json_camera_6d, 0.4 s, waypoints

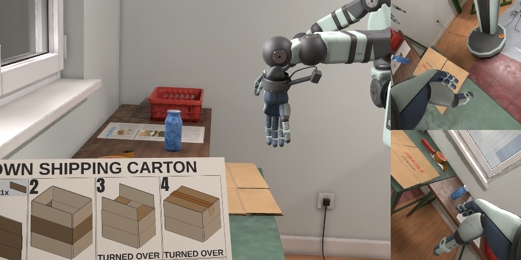R 264 -128 2011, -4 98 21, -100 -2 -8, 81, tips 13 -10 103, 18 89 104, 3 89 105, -11 90 102. L 194 21 1328, -4 98 -20, -8 -20 -98, 37, tips 28 -23 105, 18 -75 105, 3 -69 107, -10 -66 103. Base. Camera 1274, 4 -98 -22
{"right": {"position": [0.264, -0.128, 2.011], "rotation": [0.077, 0.217, -0.973, -0.996, -0.024, -0.085], "gripper": 0.081, "thumb": [0.013, -0.010, 0.103], "index": [0.018, 0.089, 0.104], "middle": [0.003, 0.089, 0.105], "ring": [-0.011, 0.090, 0.102]}, "left": {"position": [0.194, 0.021, 1.328], "rotation": [0.996, 0.022, -0.083, -0.077, -0.199, -0.977], "gripper": 0.037, "thumb": [0.028, -0.023, 0.105], "index": [0.018, -0.075, 0.105], "middle": [0.003, -0.069, 0.107], "ring": [-0.010, -0.066, 0.103]}, "base": [0.000, 0.000, 0.000]}

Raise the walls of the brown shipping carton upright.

{"right": {"position": [0.263, -0.128, 2.010], "rotation": [0.078, 0.216, -0.973, -0.996, -0.025, -0.085], "gripper": 0.081, "thumb": [0.013, -0.010, 0.103], "index": [0.018, 0.089, 0.104], "middle": [0.003, 0.089, 0.105], "ring": [-0.011, 0.090, 0.102]}, "left": {"position": [0.194, 0.021, 1.328], "rotation": [0.996, 0.022, -0.084, -0.078, -0.200, -0.977], "gripper": 0.022, "thumb": [0.048, -0.086, 0.063], "index": [0.022, -0.117, 0.085], "middle": [0.004, -0.124, 0.091], "ring": [-0.014, -0.116, 0.087]}, "base": [0.000, 0.000, 0.000]}
